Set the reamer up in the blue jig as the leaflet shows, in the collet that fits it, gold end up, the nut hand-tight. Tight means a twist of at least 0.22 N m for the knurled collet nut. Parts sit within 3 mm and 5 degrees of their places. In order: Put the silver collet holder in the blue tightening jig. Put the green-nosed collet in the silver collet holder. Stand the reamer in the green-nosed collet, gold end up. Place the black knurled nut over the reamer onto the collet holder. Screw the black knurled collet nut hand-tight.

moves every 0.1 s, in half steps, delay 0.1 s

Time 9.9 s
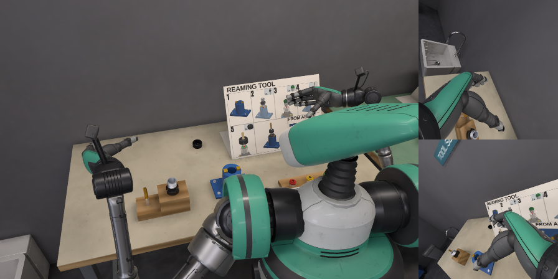C539 R578640466412534467465502594096t515488623i521606624m504606625r487607622l472604602e655694416 L439626401521526594595470487096t515512623i521394624m504394625r487393622l472396602e469682315

hold
B496501501
B485503505
B472507510
B459510514
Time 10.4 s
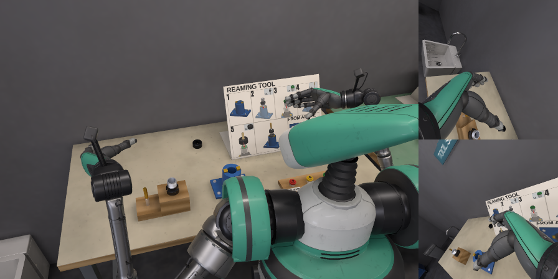C539 R577641464412534466464503593096t515488623i521606624m504606625r487607622l472604602e654694414 L439626397521527594595470488096t515512623i521394624m504394625r487393622l472396602e469682312

B449511517
R498496490 B443512519
B442513519
B444513518
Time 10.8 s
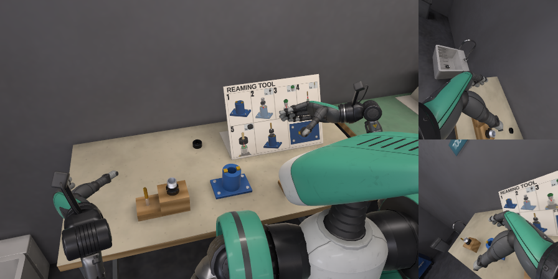C539 R568640439414534461460502591096t515488623i521606624m504606625r487607622l472604602e648694397 L433626366516526595595470492096t515512623i521394624m504394625r487393622l472396602e468682286

B450511517
B459509514
B472506510
B486503505
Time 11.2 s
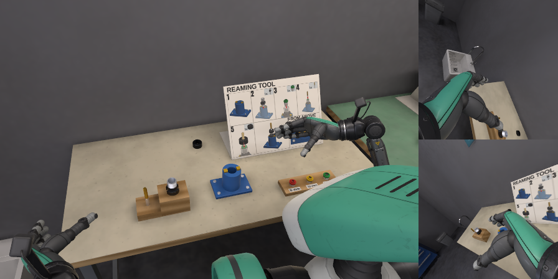C539 R561640418416534458456502590096t515488623i521606624m504606625r487607622l472604602e643694379 L430626338511526596595470497096t515512623i521394624m504394625r487393622l472396602e469682259

hold
hold
hold
hold
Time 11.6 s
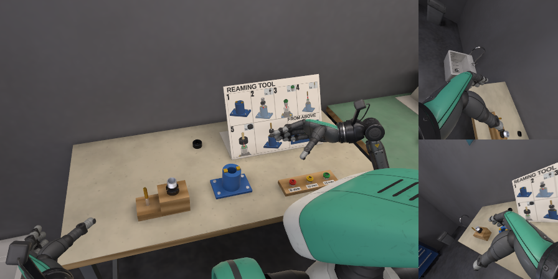C539 R561641418416534457455503589096t515488623i521606624m504606625r487607622l472604602e642694376 L430626338511526596595470497096t515512623i521394624m504394625r487393622l472396602e469682255

hold
hold
hold
hold
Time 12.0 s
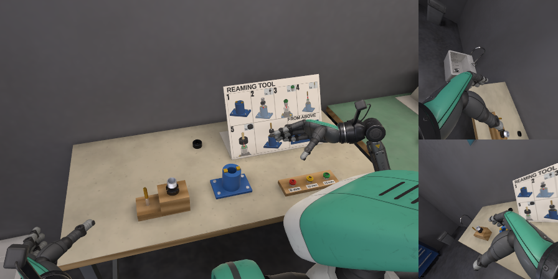C539 R561640417416534457455502589096t515488623i521606624m504606625r487607622l472604602e642694376 L430626337511526596595470497096t515512623i521394624m504394625r487393622l472396602e469682255

R500498500
R498492495498498503500
R494486490492496509500e505500498
R492480486487494515500e511498497
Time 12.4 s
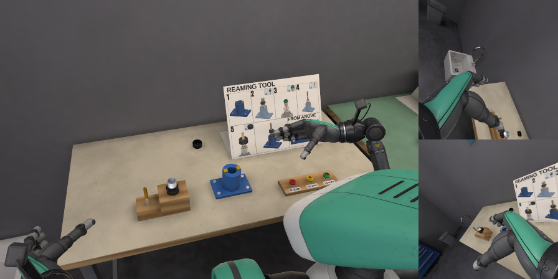C539 R560639416416532456454503589096t515488623i521606624m504606625r487607622l472604602e642694376 L430626337511526596595470497096t515512623i521394624m504394625r487393622l472396602e469682255

R494472483484492521500e514498496
R494462478479490525500e515498494
R495456476472488530500e516498495
R498448476464486535500e520496493
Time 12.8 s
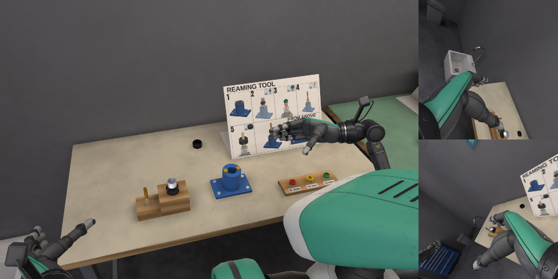C539 R559632412416512447448507585096t515488623i521606624m504606625r487607622l472604602e644693376 L430626337511526596595470497096t515512623i521394624m504394625r487393622l472396602e469682255

R504442481456484537500e521496491
R511434488450484540500e523494492
R518432496440482544500e524496490
R527432509431482546500e527496488
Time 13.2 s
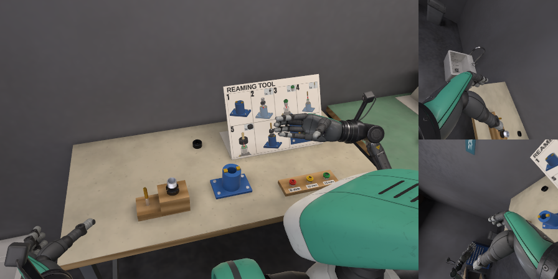C539 R560617408425470441435517574096t515488623i521606624m504606625r487607622l472604602e649692374 L430626337511526596595470497096t515512623i521394624m504394625r487393622l472396602e469682255

R537436528422480545500e530492487
R544444548414480546500e530492487
R549458569407482546500e530490487
R551478589400482547500e531490485
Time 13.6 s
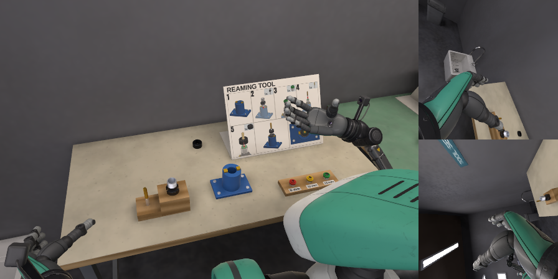C539 R569602416452419466418528549096t515488623i521606624m504606625r487607622l472604602e655690372 L430626337511526596595470497096t515512623i521394624m504394625r487393622l472396602e469682255

R552504607396482547500e531488485
R551534618389484546500e531486485
R547564621386488544500e529486484
R545592615384490543500e529484484
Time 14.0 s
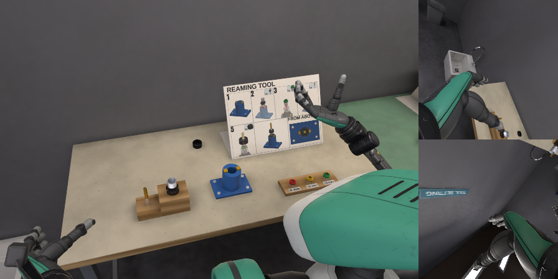C539 R581604442484407534404523515096t515488623i521606624m504606625r487607622l472604602e662687369 L430626337511526596595470497096t515512623i521394624m504394625r487393622l472396602e469682255

R541614603384494543500
R535630584385498541500
R529634558389500538500
R523632532394502534500e519482495
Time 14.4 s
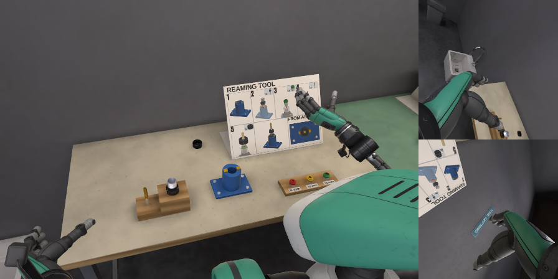C539 R590631465502462592400497501096t515488623i521606624m504606625r487607622l472604602e667684366 L430626337511526596595470497096t515512623i521394624m504394625r487393622l472396602e469682255

R518622505400504531500e511488497
R513608485406504525500e509488500
R512590470413502520500e508484502
R513574461421502513500e507482504
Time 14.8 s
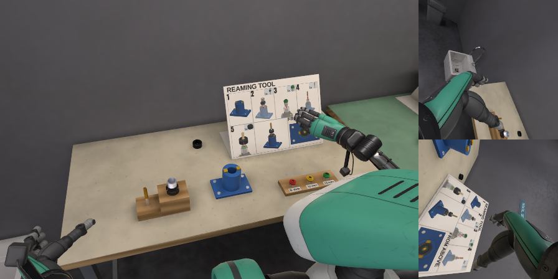C539 R594659466504533594403480512096t515488623i521606624m504606625r487607622l472604602e670681366 L430626337511526596595470497096t515512623i521394624m504394625r487393622l472396602e469682255

R520558456431500505500e509482505
R530546459442498497500e510480503
R540534465451496493500e512480500
R548522472462494490500e513478498
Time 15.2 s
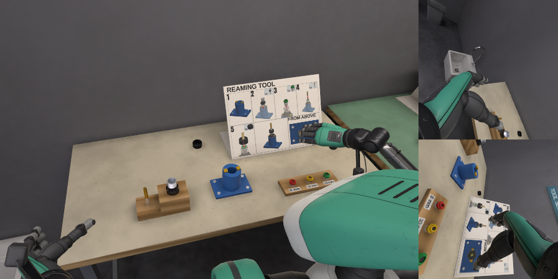C539 R598673456503573569403485520096t515488623i521606624m504606625r487607622l472604602e672678366 L430626337511526596595470497096t515512623i521394624m504394625r487393622l472396602e469682255

R554516478470492488500
R553510484476492489500
R548504488483494490500
R537502491488494493500
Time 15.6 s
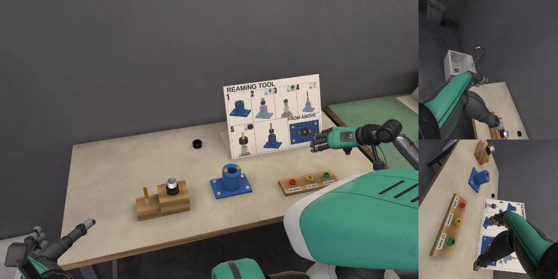C539 R609677451505585553401496516096t515488623i521606624m504606625r487607622l472604602e675673365 L430626337511526596595470497096t515512623i521394624m504394625r487393622l472396602e469682255

R525500493491496495500
R513500498495498497500
R504498500
hold
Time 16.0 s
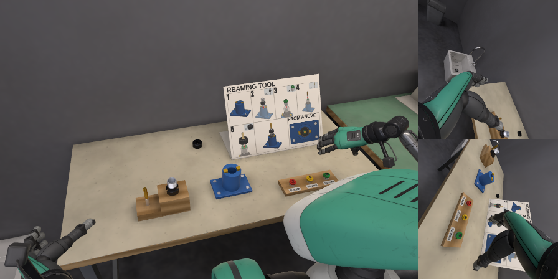C539 R614677450507587548401500513096t515488623i521606624m504606625r487607622l472604602e677671364 L430626337511526596595470497096t515512623i521394624m504394625r487393622l472396602e469682255

hold
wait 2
L502502505499504502500
L504506514497510501500
L506512522495518502500e488504514
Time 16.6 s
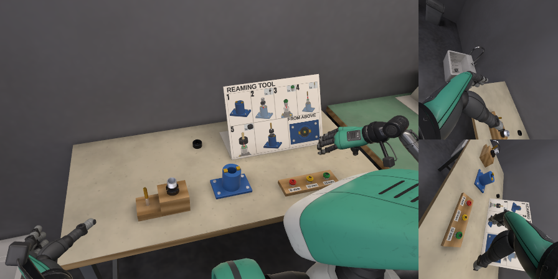C539 R614677449507587548401500514096t515488623i521606624m504606625r487607622l472604602e677671365 L430626338513527596596471496096t515512623i521394624m504394625r487393622l472396602e469682255

L510516531494524503500e484510521
L513518537494530506500e482508524
L518520545493536508500e478506527
L524522550492542509500e473502531
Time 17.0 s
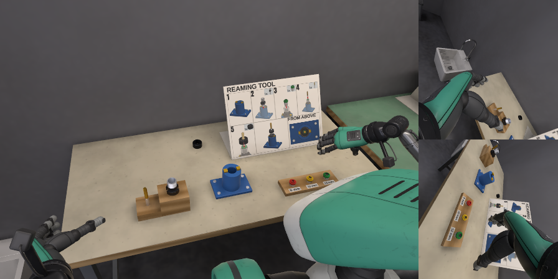C539 R614677450507587548401500514096t515488623i521606624m504606625r487607622l472604602e677671365 L433630345530531590594473478096t515512623i521394624m504394625r487393622l472396602e466683259

L530524556493548512500e473504535
L536526559494552515500e472504542
L540526559496556519500e471502543
L543526559500558521500e470500545
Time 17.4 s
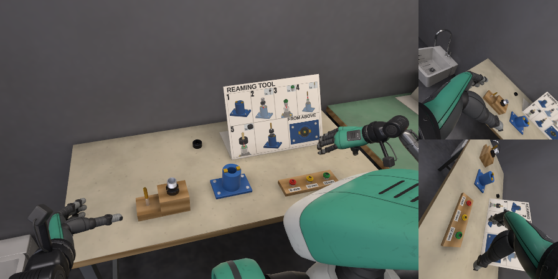C539 R614676450507587548401500514096t515488623i521606624m504606625r487607622l472604602e677671365 L441636356556540572582480447096t515512623i521394624m504394625r487393622l472396602e460684266

L543526559502558522500e471502552
L538526558504556521500e474502554
L533528555509552521500e478502554
L529530555512548520500e482506556
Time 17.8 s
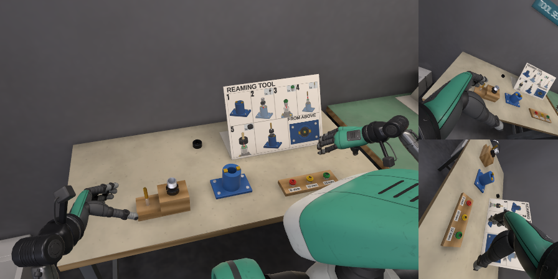C539 R614676450507587548401500514096t515488623i521606624m504606625r487607622l472604602e676671365 L451642368574550544555493416096t515512623i521394624m504394625r487393622l472396602e454684277

L522530558513544519500e485510563
L520530562513538519500e489510568
R500500500 L521532565513534519500e493512570
L524532567514534520500e495510573
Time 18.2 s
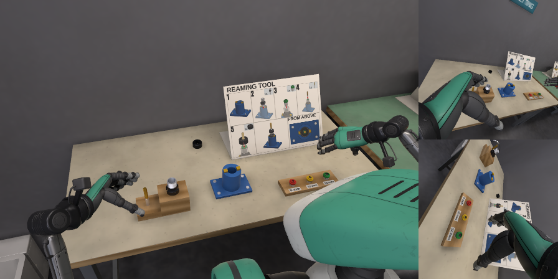C539 R614676450507587548401500514096t515488623i521606624m504606625r487607622l472604602e677671365 L456649380578558524525507403096t515512623i521394624m504394625r487393622l472396602e450685291

L530528570513534521500e497504574
L533524572514532524500e497496574
L537520569515532527500e498490572
L539518566514534528500e499484571
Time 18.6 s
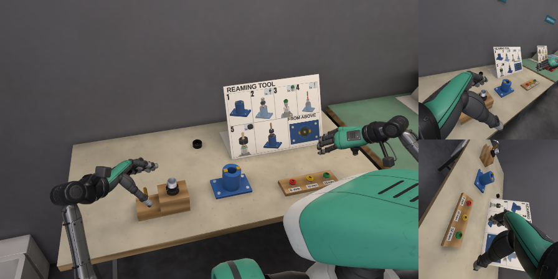C539 R614677450507587548401500514096t515488623i521606624m504606625r487607622l472604602e677671365 L462656395571569510497518402096t515512623i521394624m504394625r487393622l472396602e449685306

L540514564513532530500e500476569
L538514558512532532500e500474564
L536512555512530532500e500470557
L532510550512528532500e500466553
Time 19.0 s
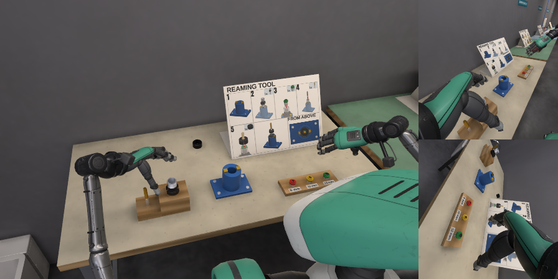C539 R614677449507587548401500514096t515488623i521606624m504606625r487607622l472604602e677671365 L470660407555584500468522408096t515512623i521394624m504394625r487393622l472396602e448680321

L527506545512528532500e501462547
L521504540512526532500e501462542
L515502534510522531500e501462535
L510500531508520530500e501462531
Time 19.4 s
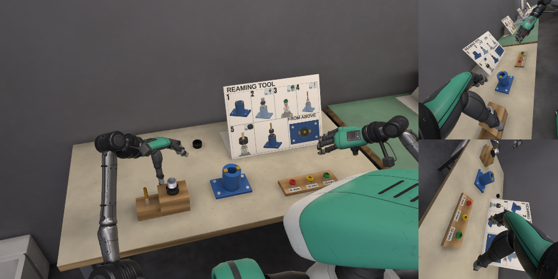C539 R614677450507587548401500514096t515488623i521606624m504606625r487607622l472604602e677671365 L474662417533594498445517419096t515512623i521394624m504394625r487393622l472396602e449672332

L504498525508518527500e501462526
L502498522505516524500e502466522
L499498518503514523500e503470520
L497498514504512521500e501474514
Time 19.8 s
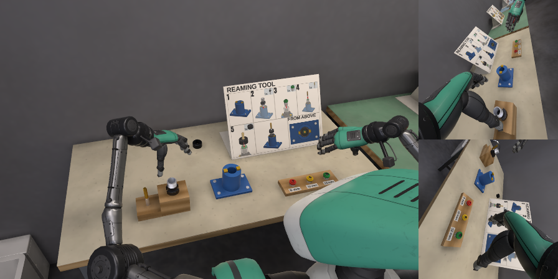C539 R614677450507587548401500514096t515488623i521606624m504606625r487607622l472604602e677671364 L474662422514599498432508427096t515512623i521394624m504394625r487393622l472396602e449664338

L496496511505510516500e500478509
L495496509502508513500e501482507
L496498507501506510500e502486505
L498498503
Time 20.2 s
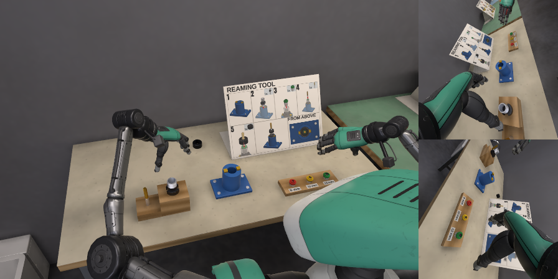C539 R614677450507587548401500514096t515488623i521606624m504606625r487607622l472604602e677671365 L473661425502600499426501432096t515512623i521394624m504394625r487393622l472396602e449659341

hold
hold
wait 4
L499498497
hold
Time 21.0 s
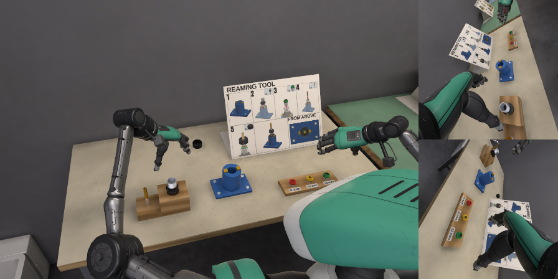C539 R614677450507587548401500514096t515488623i521606624m504606625r487607622l472604602e677671365 L473661425500600500426500433096t515512623i521394624m504394625r487393622l472396602e450658341

hold
R501520498 L497520501t500499500i500501500m500501500r500501500l500501500
R501542498 L495542502t500494501i500506501m500507500r500507500l500505503
R498556499 L491560500t500489501i500511501m500512500r500512500l500508504
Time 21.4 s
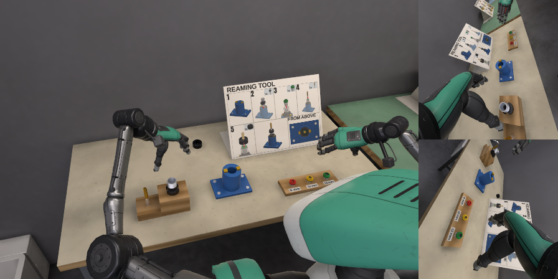C539 R614678449507587548401500514096t515488623i521606624m504606625r487607622l472604602e677671364 L472663425500600500426500433096t515512623i521395624m504394625r487393622l472396602e449658340

R498558499 L490566501t500485501i500514501m500512500r500512500
R501554498 L491568500t500487500i500512500m500512500r500512500l501507503
R501546498 L493562501t500488500i500511500m500512500r500512500l501506503
R500538500 L496552500t500487500i500511500m500512500r500512500l500510503
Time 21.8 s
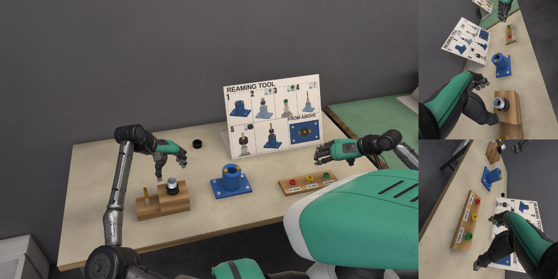C539 R614690449507587548401500514096t515488623i521606624m504606625r487607622l472604602e678674360 L470677425500600500426500433073t515497624i521410626m504408625r488407622l472404606e448664336

R500528500 L498544499t500493500i500510500m500511500r500511500l500510502
R500516500 L500534500t500496500i500505500m500505500r500505500l500511501
L500526500t500497500i500503500m500504500r500504500
R499500497 Li500502500m500501500
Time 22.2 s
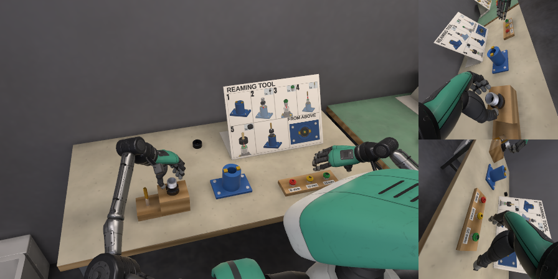C539 R614697450507587548401500514096t515488623i521606624m504606625r487607622l472604602e678675358 L470686425500600500426500433050t515486624i521421626m504421625r488421622l473418611e448667333

L500504500t500488498i500507499m500503499
Lt500499500i500501500m500501500
Li500499500
Lt500501501i500502501m500502501r500503500
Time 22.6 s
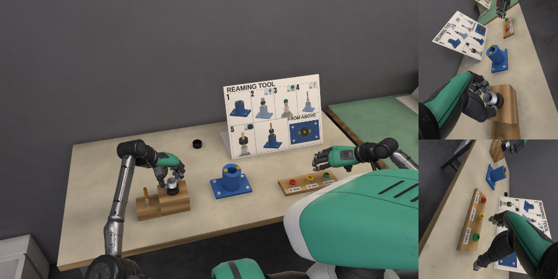C539 R614697449507587548401500514096t515488623i521606624m504606625r487607622l472604602e678675358 L470688425500600500426500433039t515479624i521426625m504423625r488422622l473420610e448668333

Lt500496500i500505500m500505500r500505500l500503499
Lm500505500r500505500
Lt500495500i500507500m500506500r500505500l500503500
Lt500496500m500505500r500505500l500505500
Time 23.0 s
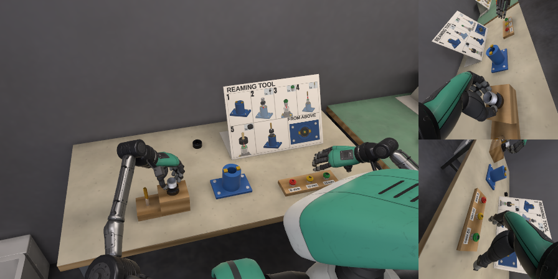C539 R614697449507587548401500514096t515488623i521606624m504606625r487607622l472604602e678675358 L470688425500600500426500433036t515479624i521429625m504427625r488427622l473423609e448668333

Li500505500m500505500r500505500l500506500
Lt500496500i500507500m500505500r500505500
Lt500501500i500502500m500505500r500505500l500505500
Lm500506500r500505500l500505500
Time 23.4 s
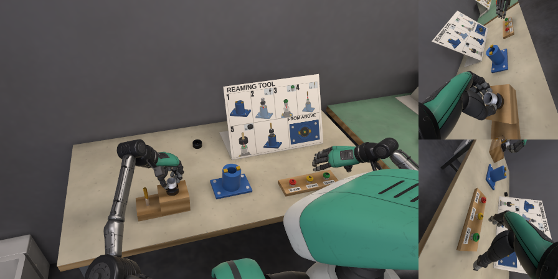C539 R614697449507587548401500514096t515488623i521606624m504606625r487607622l472604602e678675358 L470688425500600500426500433028t515476624i521433626m504433626r488432622l473429609e448668333

Lt501485496i500510497m500504498r500507500l500509500
Lt503468490i499518494m500507497r500505500
Lt505458482i499524491m500510495
Lt503465486i499521492m500509496
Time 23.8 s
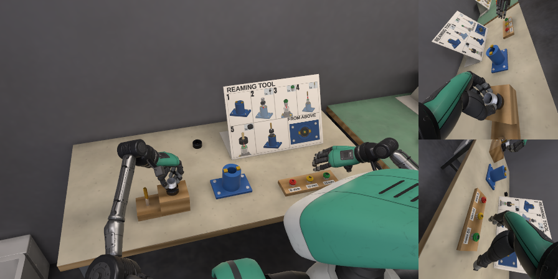C539 R614697449507587548401500514096t515488623i521606624m504606625r487607622l472604602e679675358 L470688425500600500426500433024t516474624i521435626m504435626r488440622l472437609e448668333

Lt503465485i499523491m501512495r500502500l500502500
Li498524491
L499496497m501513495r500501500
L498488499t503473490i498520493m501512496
